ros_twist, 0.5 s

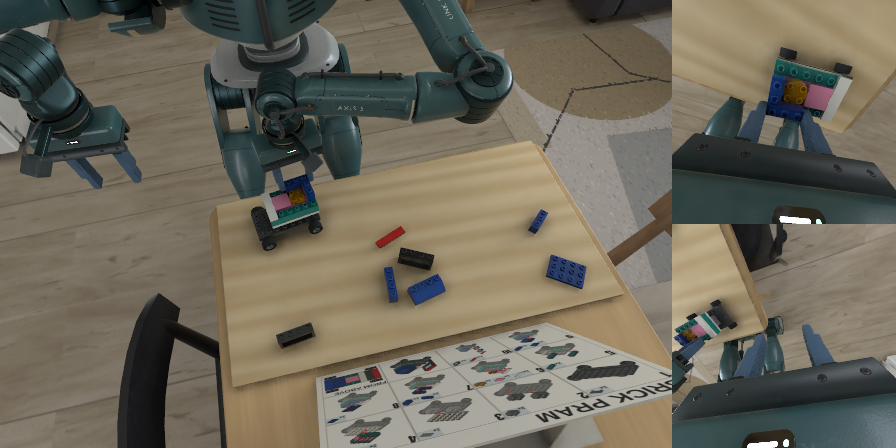R 340 -271 241, 0 0 -100, -2 -100 0, 50. L 303 1 108, 1 0 -100, 20 -98 0, 46. Base. Camera 793 21 752, -50 5 -86, 18 98 -4

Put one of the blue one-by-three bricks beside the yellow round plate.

right_twist: {linear: {x: 0.000, y: 0.000, z: 0.000}, angular: {x: 0.00, y: 0.00, z: 0.00}}
right_gripper: {position: 0.050}
left_twist: {linear: {x: 0.001, y: 0.000, z: -0.010}, angular: {x: 0.00, y: 0.00, z: 0.00}}
left_gripper: {position: 0.035}
cmd_vel: {linear: {x: 0.000, y: 0.000}, angular: {z: 0.000}}
